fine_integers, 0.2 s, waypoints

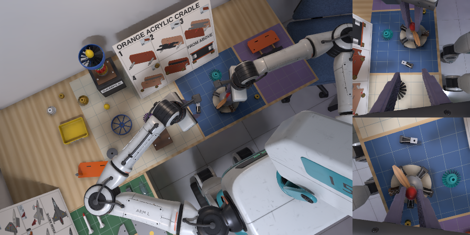R 392 -80 100, 0 0 -100, 92 -40 0, 25. L 391 106 186, 6 -42 -91, -99 -14 0, 50. Base. Camera 228 259 1124, 17 -9 -98, -45 -89 0
39195,-7977,10005,26245,17196,17,2513,39124,10606,18577,21278,-18476,4695,4984,0,0,0

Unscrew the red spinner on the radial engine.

39101,-7926,10402,26247,17194,18,3713,39062,10612,18601,21280,-18480,4705,4984,-19,-3,0
